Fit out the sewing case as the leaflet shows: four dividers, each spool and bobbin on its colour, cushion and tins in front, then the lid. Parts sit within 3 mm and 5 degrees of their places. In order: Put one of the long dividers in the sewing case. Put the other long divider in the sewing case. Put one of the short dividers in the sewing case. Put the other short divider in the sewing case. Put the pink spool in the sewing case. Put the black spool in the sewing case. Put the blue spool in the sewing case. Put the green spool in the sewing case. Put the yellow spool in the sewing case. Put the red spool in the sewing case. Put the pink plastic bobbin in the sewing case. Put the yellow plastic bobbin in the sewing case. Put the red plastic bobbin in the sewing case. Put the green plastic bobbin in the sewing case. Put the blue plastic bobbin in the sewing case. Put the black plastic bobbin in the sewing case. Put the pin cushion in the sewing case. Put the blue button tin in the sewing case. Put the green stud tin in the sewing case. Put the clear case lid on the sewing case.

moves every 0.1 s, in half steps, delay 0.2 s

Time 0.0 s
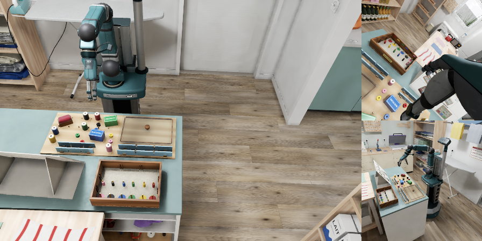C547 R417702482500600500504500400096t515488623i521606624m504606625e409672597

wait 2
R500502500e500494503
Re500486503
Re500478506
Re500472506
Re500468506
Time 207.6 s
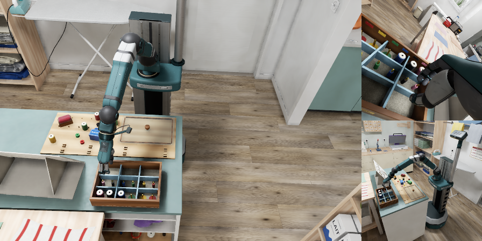C547 R433757422500600499478499402034t515522624i521572626m504572625e453669530

R439500589501514501500t500498500i500502500m500502500
R439500592501514501500
R439500594503516500500t500498500
R440500593503516500500i500501500m500501500
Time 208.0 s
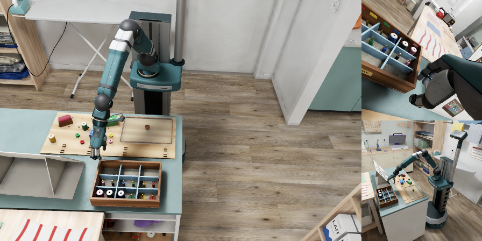C547 R421757440500600499469499405038t515520624i521574626m504574625e450660542

R441500589501516499500
R443498587500518500500
R441498589500518500500
R439496589503518500500
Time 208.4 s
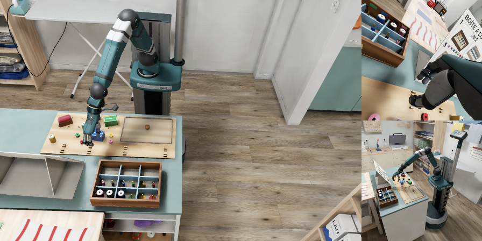C547 R410757459500600499457499410040t515519624i521574626m504575626e449654553

R436498589503520500500
R441500583501520501500
R447504577500518500500
R454510568503516500500
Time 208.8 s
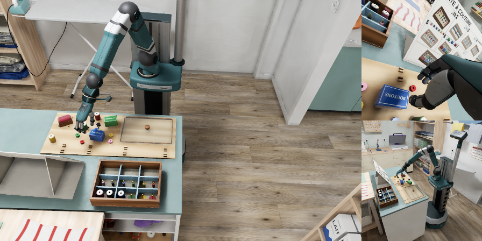C547 R398756476500600499445499416041t515519624i521575626m504575626e449651562

R461518555503514500500
R474530537
R486538520500504500500
R493542510500502500500
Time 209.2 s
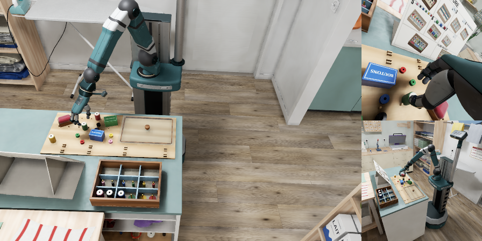C547 R391760487500600500438500422041t515519624i521575626m504575626e447650565

R494540506
R497530503
R499520501
hold
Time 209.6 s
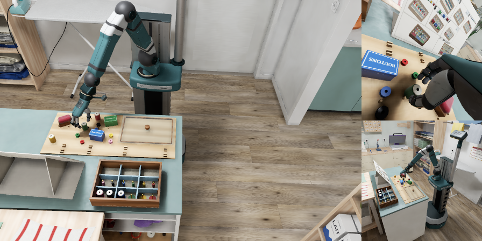C547 R390768489500600500437500422041t515519624i521575626m504575626e444652561

hold
R500500500
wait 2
R501502501
Rt500505501i500494500m500494500
